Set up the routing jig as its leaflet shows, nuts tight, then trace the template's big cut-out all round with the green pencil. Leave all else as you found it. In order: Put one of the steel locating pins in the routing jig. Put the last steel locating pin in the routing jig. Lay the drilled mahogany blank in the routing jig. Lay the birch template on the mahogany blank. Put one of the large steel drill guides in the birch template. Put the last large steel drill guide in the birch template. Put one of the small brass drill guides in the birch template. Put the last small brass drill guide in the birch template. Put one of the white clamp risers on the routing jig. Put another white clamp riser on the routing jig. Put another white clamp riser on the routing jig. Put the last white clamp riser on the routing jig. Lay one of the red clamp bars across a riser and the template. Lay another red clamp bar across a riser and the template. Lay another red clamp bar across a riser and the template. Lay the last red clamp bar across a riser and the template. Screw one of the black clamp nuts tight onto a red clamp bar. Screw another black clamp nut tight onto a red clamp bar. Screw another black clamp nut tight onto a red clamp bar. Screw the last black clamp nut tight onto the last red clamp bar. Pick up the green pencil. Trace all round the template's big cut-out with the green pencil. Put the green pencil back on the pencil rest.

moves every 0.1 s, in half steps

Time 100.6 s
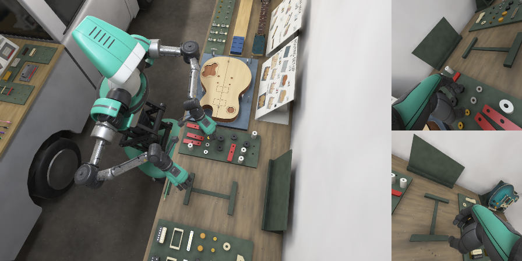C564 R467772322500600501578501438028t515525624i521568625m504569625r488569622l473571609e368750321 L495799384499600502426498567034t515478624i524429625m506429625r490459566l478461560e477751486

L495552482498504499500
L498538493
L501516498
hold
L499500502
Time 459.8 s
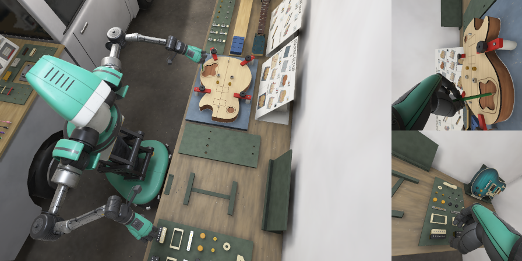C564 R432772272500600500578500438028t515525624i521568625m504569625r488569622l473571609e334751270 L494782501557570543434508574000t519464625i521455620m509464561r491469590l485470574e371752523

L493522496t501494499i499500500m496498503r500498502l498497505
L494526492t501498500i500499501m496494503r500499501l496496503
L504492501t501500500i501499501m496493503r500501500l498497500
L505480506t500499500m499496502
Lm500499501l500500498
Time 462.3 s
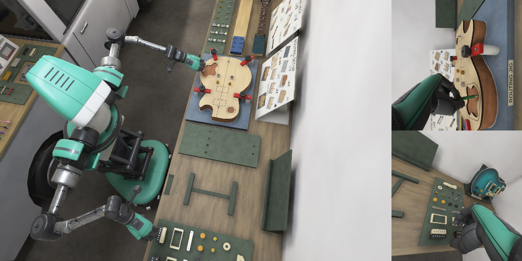C564 R432772272500600500578500438028t515525624i521568625m504569625r488569622l473571609e334751270 L492794498557570543434508574000t520463626i520454620m505460565r491470585l483471567e370751523

Li501500502m500499499r500499495l498495502
Lt500498499i501499502m501500499l498495502
Lr500500499l500498502
Li499500500m502501500r500501502l501500501
Lm501502501r501501504l502503500
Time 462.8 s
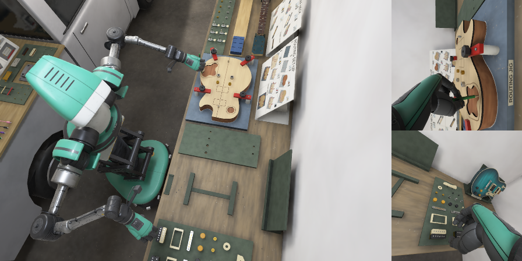C564 R432772272500600500578500438028t515525624i521568625m504569625r488569622l473571609e334751270 L492794498557570543434508574000t520463625i521452622m506459563r491469581l481466569e370751523

Lr501501505l502504500
Li500501499m500502502l502504499
Lm499500500r500500499l500501499
Lm499499500l499498499
hold
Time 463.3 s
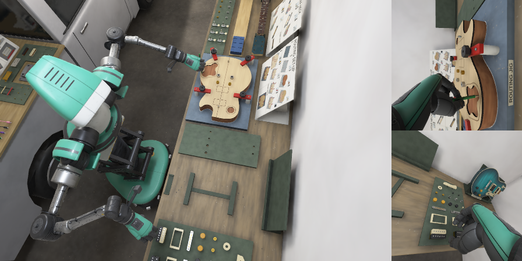C564 R432772272500600500578500438028t515525624i521568625m504569625r488569622l473571609e334751270 L492794498557570543434508574000t520463625i520452621m506461564r492470584l482469568e370751523

Lm499498500r499500496l499498497
Lm500499500
Ll500499497
Lm500501501l500499498
Lr501500499l501499497
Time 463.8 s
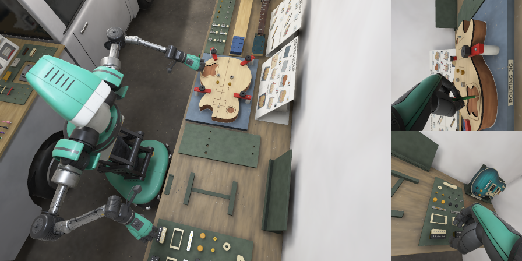C564 R432772272500600500578500438028t515525624i521568625m504569625r488569622l473571609e334751270 L492794498557570543434508574000t520463625i520452622m506459563r491470580l481467565e370751523

Lm500502502r501500498
Lr501500499l501500499
Lt501497499i500502499l500501501
Lt501495499m500500501r500500501l500501502
Lt502493498i500503498m499499501r499500501l499501503
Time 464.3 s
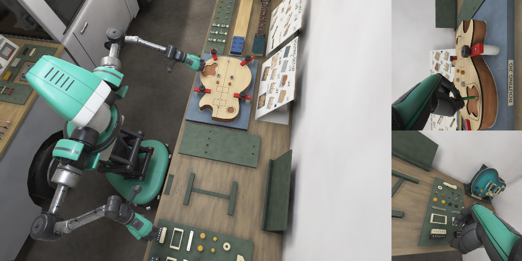C564 R432772272500600500578500438028t515525624i521568625m504569625r488569622l473571609e334751270 L492794498557570543434508574000t520462625i521452621m506461564r492470579l482467564e370751523

Lt501496499i500502499m499498500l500500501
Lt500499500i500501500m500498499
Lt499500500i500500501m500499499l501499499
Lm500500499
Lt500499500m500501500
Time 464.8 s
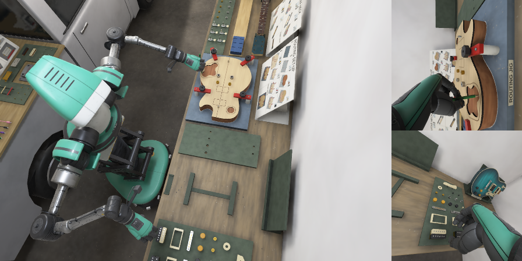C564 R432772272500600500578500438028t515525624i521568625m504569625r488569622l473571609e334751270 L492794498557570543434508574000t520462625i521452622m505459563r491470580l482467565e370751523

hold
hold
hold
hold
Li500501499
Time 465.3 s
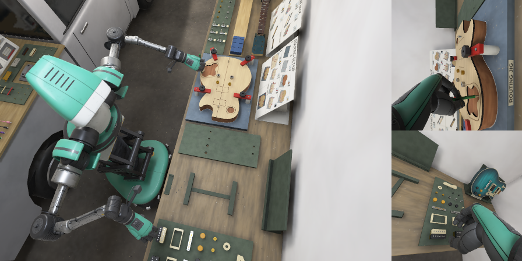C564 R432772272500600500578500438028t515525624i521568625m504569625r488569622l473571609e334751270 L492794498557570543434508574000t520463625i521452622m505459564r491469581l482467565e370751523

hold
hold
Lm500501501r501500493l499499495
Li499502498r501502491l499500494
Li500502499m500501502r502502489l499500493
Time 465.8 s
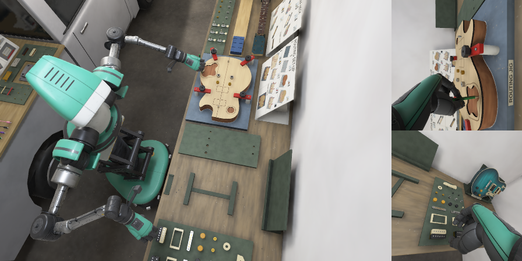C564 R432772272500600500578500438028t515525624i521568625m504569625r488569622l473571609e334751270 L492794498557570543434508574000t519463626i521451622m506460562r491469576l481466561e370751523

Lt501497499i500503499m500500504r502502490l499500493
Lt502495498i500504499m499500506r501501491l500499495
Lt503493496i500505498m499499508r500500492l501498499
Lt504491496i499506498m498499509r498500493l502498504
Lt505489495i499505497r498499494l502499508
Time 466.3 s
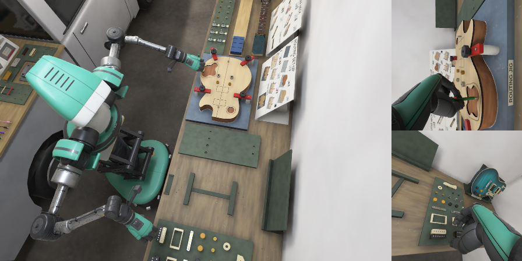C564 R432772272500600500578500438028t515525624i521568625m504569625r488569622l473571609e334751270 L492794498557570543434508574000t519463624i521452622m506460561r491469573l480465557e370751523

Lt505488496i499503499m497499510r498499495l502499508
hold
hold
Lt499502502i501501499m502500502r501502502l499502493
Lt498503503i502501498m504501502r501503503l498502492
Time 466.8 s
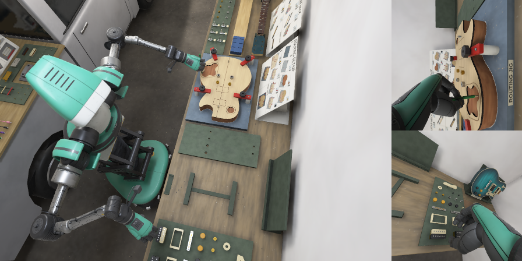C564 R432772272500600500578500438028t515525624i521568625m504569625r488569622l473571609e334751270 L492794498557570543434508574000t520461624i520452622m504459563r489467576l481465564e370751523

Lt497504502i502500498r501504502l498501492
Lt499501501i501502498m503502503l498501494
Lt500497499i499503498m500501502r500500498l500501498
Lt502494498i498504499m497500502r499498496l502501502
Lt504491495i498505499m496498502r499497497l504499507
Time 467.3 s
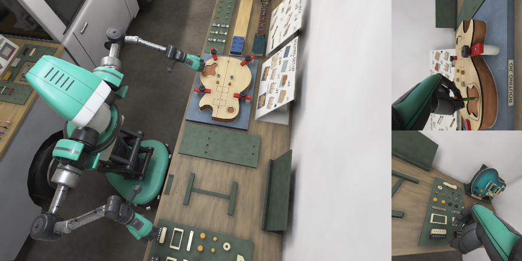C564 R432772272500600500578500438028t515525624i521568625m504569625r488569622l473571609e334751270 L492794498557570543434508574000t518464626i521452621m508461564r490469577l479467556e370751523

Lt505492495i498507498m496497502r499497497l504498508
Lt505491494i499507498r499497497l503497508
Lt504490494i499507498m497498503r500499496l501497506
Lt502490497m499501505r501501496l500498501
hold
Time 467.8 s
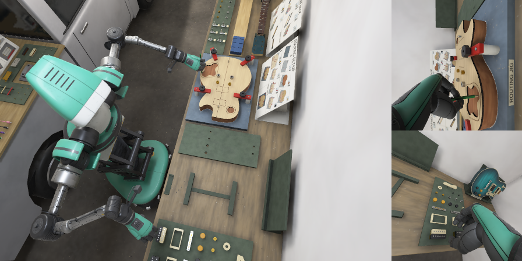C564 R432772272500600500578500438028t515525624i521568625m504569625r488569622l473571609e334751270 L492794498557570543434508574000t520460622i519454622m503457562r489465577l482464566e370751523

L498500499
L494506498
L492510498
L492508498
L496508499t501504503i502495500m503503501r500504499l498502493
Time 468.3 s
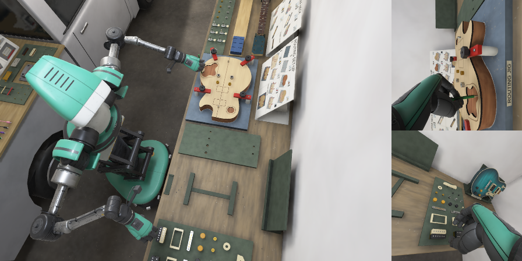C564 R432772271500600501578500438028t515525624i521568625m504569625r488569622l473571609e334751270 L491795498558569543434509575000t519459623i519452623m504458563r490466577l481464565e369751523

L502508494500498506500t502505504i502493501m504504502r499506498l498502492
L505508489499498510500t504504503i503493501m504504501r499507498l497502492
L512506489497500512500t503502501i502499499m502503502r500503498l499501495
L513502491493500509500t500498499i500505498m499499500r501499500l501500500
L511500491490500507500t499496498i499506498m498498500r501496501l503500503
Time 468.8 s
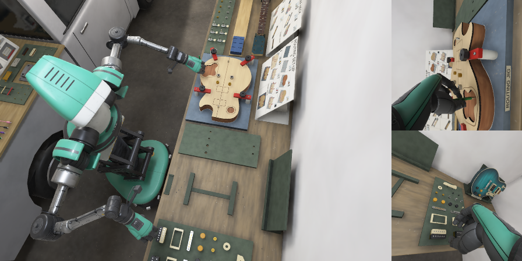C564 R432772272500600500578500438028t515525624i521568625m504569625r488569622l473571609e334751270 L492796495553574542433505574000t522465627i522447623m508463564r489473575l478466556e374751523

L510498493488500505500t498496498m496496500l502499504
L498500501503500497500t498497498i499504499m497495500r500497502l501499503
L492500506t498496498i499505499m497496500l501499503
Lt499498499i500504499l501500501
Lt501499499m500501500
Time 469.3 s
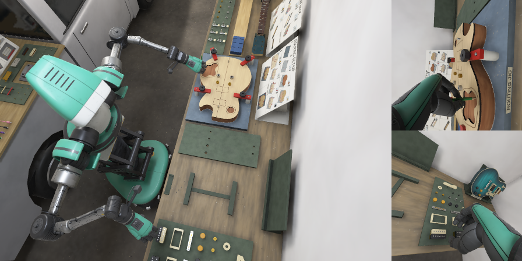C564 R432772272500600500578500438028t515525624i521568625m504569625r488569622l473571609e334751270 L492796495552575541433506574000t519461624i520452622m503456563r490468577l481465561e374751523

Lt502499500i501504497m503505501r500501500l500500499
L502500499497500503500t503498500m503505500r500501499
L514498496488500507500t504496500m504505500r500502498l499501498
L521498493482500505500t504494499i499504497m504504501r500501497
L519498493485500500500t505491498m502503502
